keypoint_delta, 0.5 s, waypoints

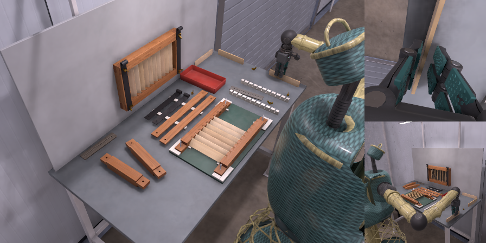R 581 1092 1569, 0 100 0, -66 0 -75, 20. Base. Camera 1127, 0 69 72, 100 0 0

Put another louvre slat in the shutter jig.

R501504502488499485514499515 B501500500
